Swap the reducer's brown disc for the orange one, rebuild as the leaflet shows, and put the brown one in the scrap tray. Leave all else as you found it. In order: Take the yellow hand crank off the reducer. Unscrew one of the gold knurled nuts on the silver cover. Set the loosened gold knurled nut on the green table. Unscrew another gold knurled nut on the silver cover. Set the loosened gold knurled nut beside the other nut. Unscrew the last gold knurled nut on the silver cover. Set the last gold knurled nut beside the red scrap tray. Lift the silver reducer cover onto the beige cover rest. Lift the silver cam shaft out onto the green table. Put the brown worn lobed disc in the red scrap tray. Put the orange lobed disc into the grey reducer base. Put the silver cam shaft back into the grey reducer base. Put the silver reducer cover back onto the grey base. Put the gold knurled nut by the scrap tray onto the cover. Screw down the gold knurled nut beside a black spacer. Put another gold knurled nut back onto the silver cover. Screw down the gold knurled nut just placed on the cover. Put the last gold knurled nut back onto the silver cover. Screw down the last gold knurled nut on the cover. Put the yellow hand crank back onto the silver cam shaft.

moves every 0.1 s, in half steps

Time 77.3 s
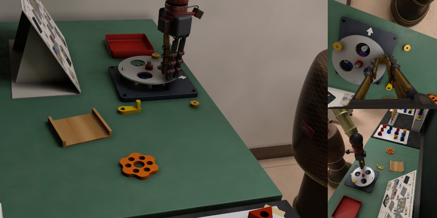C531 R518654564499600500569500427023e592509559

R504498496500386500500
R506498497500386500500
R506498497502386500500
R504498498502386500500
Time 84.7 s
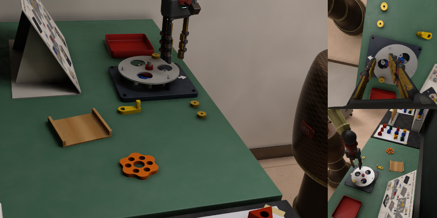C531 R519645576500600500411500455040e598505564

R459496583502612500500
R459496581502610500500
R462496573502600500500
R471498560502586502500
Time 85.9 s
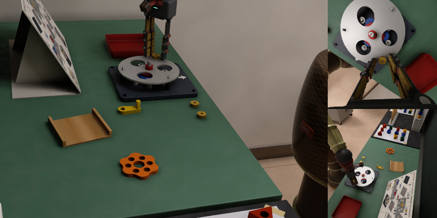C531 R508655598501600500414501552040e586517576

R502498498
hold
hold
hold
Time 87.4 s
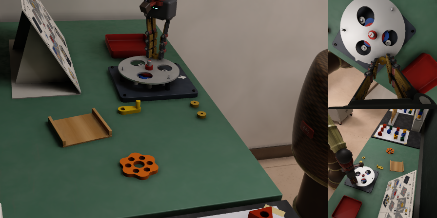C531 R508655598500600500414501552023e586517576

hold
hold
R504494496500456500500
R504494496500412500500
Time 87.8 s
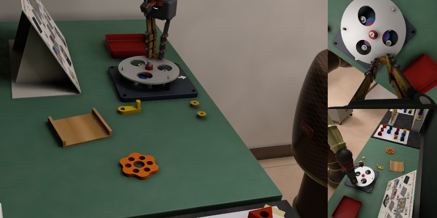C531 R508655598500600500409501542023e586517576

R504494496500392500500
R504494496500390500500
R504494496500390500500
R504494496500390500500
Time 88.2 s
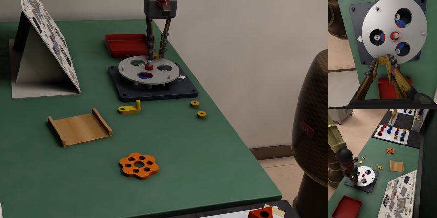C531 R508655598500600500406500467023e586517576

R504494496500390500500
R504494496500390500500
R504494496500390498500
R504494496500390498500
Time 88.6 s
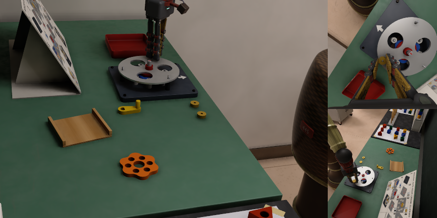C531 R508655598499600500457500410023e586517576

R504494496500390498500
R504494496500390498500
R506494497500388498500
R506494497500388500500
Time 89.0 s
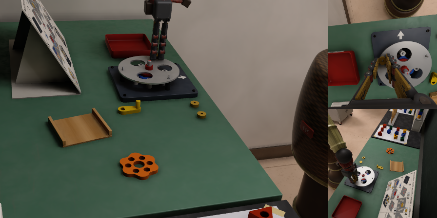C531 R508655598500600500533500406023e586517576

R506494497500390500500
R506494497500390500500
R506494497502390498500
R506494497502390498500
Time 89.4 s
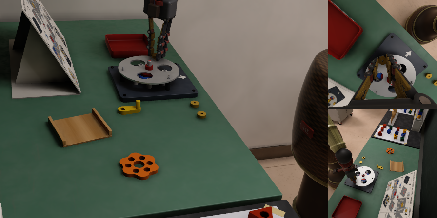C531 R508655598499600500590500457023e586517576

R506496497500390500500
R506496497500390500500
R506496497500390498500
R506496497500390498514
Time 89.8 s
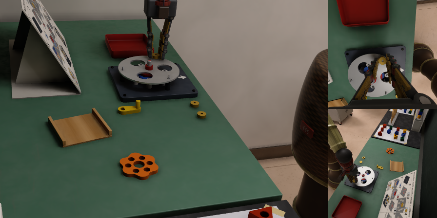C531 R508655598499600500597501524023e586517576

R506496499500390498511
R506496499500396498500
R506494499500434498500
R504494498500482500500
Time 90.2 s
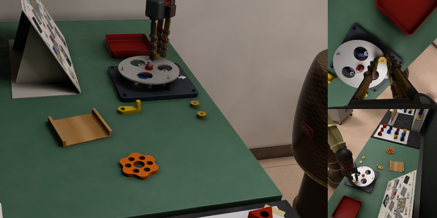C531 R508655597500600500553500585030e586517576

R502494498500540500500
R502496500500586500500
R502496500500610500500
R502496498500614500500
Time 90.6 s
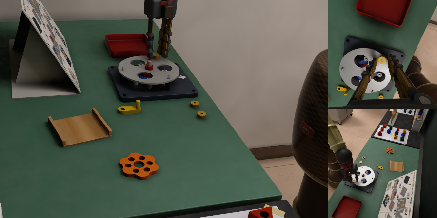C531 R508654598500600499587500549034e586517576

R502496498500614500500
R502496498502614500500
R502496500502614500500
R502496498500614500500
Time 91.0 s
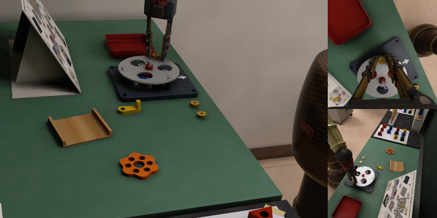C531 R508654597500600500595500470034e586517576

R502496498500614502500
R502496498500614502500
R504496498500614500500
R504496500500614500500
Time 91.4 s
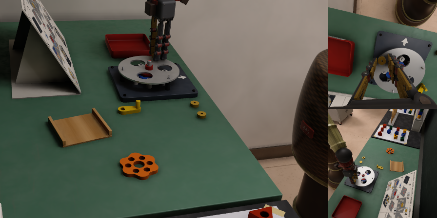C531 R508654597500600500542500409034e586517576

R502496500500614500500
R502496498500614500500
R502496498500614500500
R502496498500614500500
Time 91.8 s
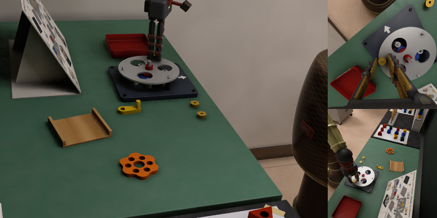C531 R508654597500600500462500407034e586517576

R502496498500614502500
R502496500500614502500
R504496500500614500500
R502496498500614500500
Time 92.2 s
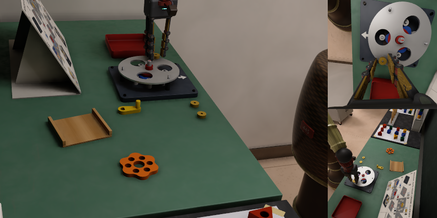C531 R508654598500600500406500465034e586517576

R502496498500614500500
R502496498500614500500
R502496498500614500500
R502496498500614502500
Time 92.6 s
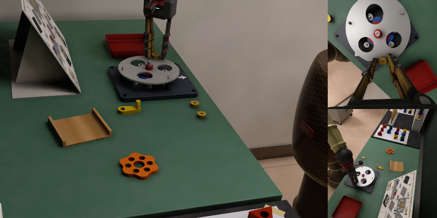C531 R508654597501600500411501545034e586518576

R504496498500614502500
R504496498500614500481
R502496500500614500500
R502496500500606500500
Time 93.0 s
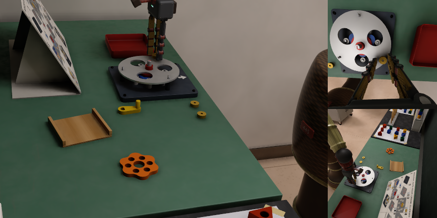C531 R508654597500600499472501596034e586518576

R502496498500568500500
hold
hold
hold
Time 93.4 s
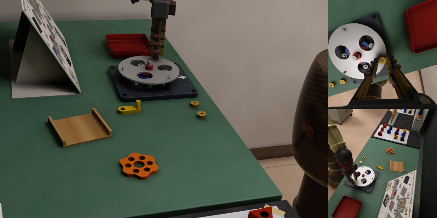C531 R508654598500600499502501600025e586518576

hold
hold
R504496498500454500500
R504496498500410500500
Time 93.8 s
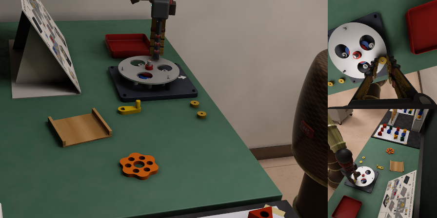C531 R508654598500600500490500600024e586517576

R504496498500388500500
R504496498500386500500
R504496496500386500500
R504496496500386500500
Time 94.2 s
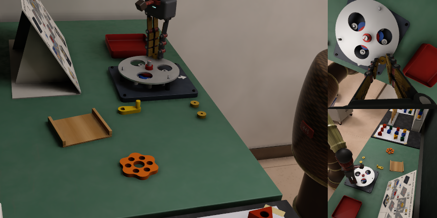C531 R508654598500600500421500562023e586517576

R504496496500384500500
R504496496500384500500
R504496496500386498500
R504496496500386498500
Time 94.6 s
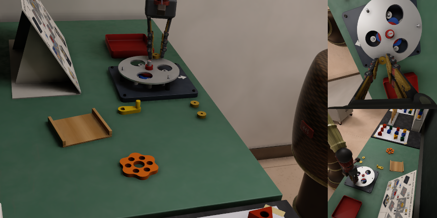C531 R508654598500600501401500484023e587517576

R504496496500384498500
R504496496498384498500
R504496496498386498500
R504496496500386498500
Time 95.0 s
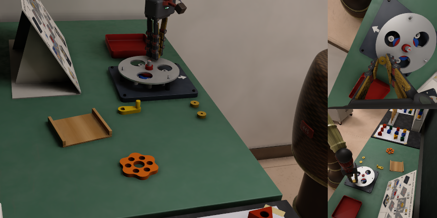C531 R508654598500600500436500423023e587517576

R504496496500386500500
R504496496500384500500
R506496497500384498500
R506496497500386498500
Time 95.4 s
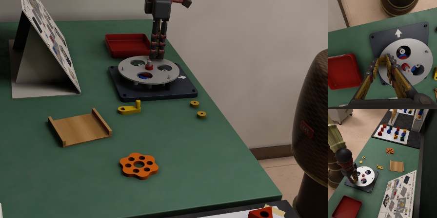C531 R508654598499600500524500403023e587517576

R506498497500386498500
R506498497500386500500
R506498497500386500500
R506498497500384498500
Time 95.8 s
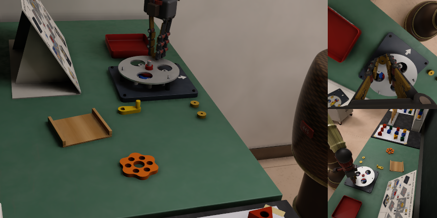C531 R508654598499600500587500451023e587517576

R506498497500384498500
R506498497500386500500
R506498497500386500500
R506498497500386500514
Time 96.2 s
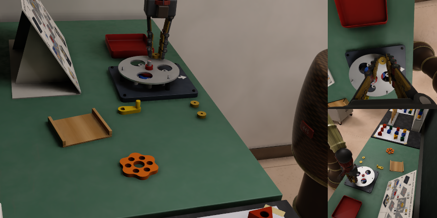C531 R508654598500600500595501530023e587517576

R506498497500386500511
R506498499500392500500
R506496499500430500500
R506496499500480500500
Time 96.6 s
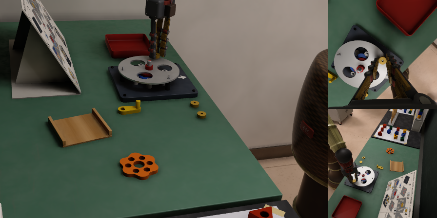C531 R508654597500600499553501585026e587517576

R504496498500540500500
R502496500500588500500
R502498500500610500500
R502496500500614500500
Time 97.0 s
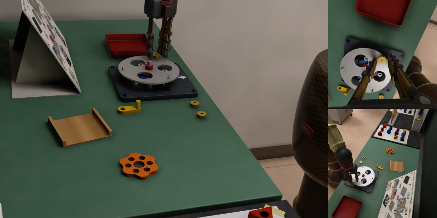C531 R508654597500600499582501558034e587517576

R502496498500614500500
R502496498500614500500
R502496498500614500500
R502496498500614500500
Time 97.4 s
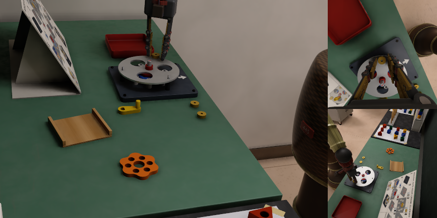C531 R508654597500600500598500480034e587517576

R502496498500614500500
R502496498500614500500
R504496500500614500500
R504496500500614500500
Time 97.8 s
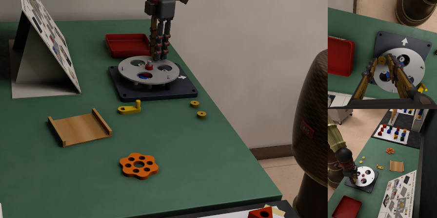C531 R508654597500600500542500409034e587517576

R502496498500614500500
R502496498500614500500
R502496498500614500500
R504498498500614500500
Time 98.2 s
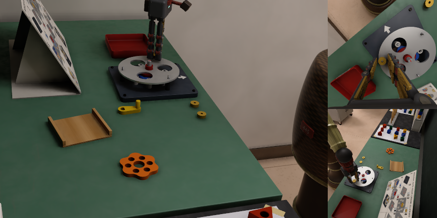C531 R508654597500600500462500407034e587517576

R502496498500614500500
R502496498500614500500
R502496500500614502500
R504496498500614500500
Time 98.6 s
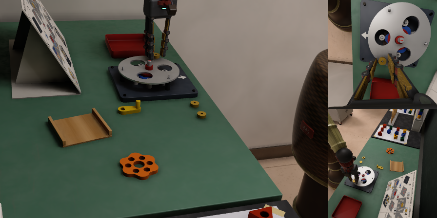C531 R508654597500600500411500455034e586518576

R504496498500614500500
R502496498500614500500
R502498498500614500500
R502496500500614500500
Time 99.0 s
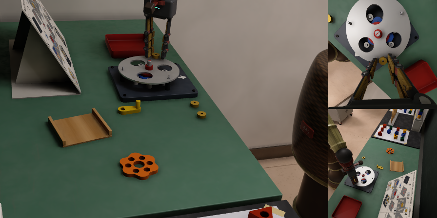C531 R508654597501600500411501545034e586518576

R504496498502614500500
R504496498502614500481
R502496498500612502500
R502496500500606502500
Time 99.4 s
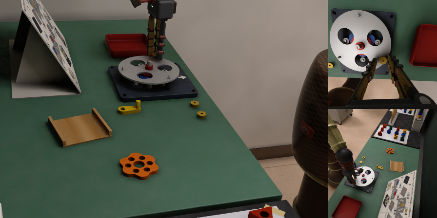C531 R508654597500600500472500596034e586518576

R502496500500568500500
R502496498500526500500
hold
hold
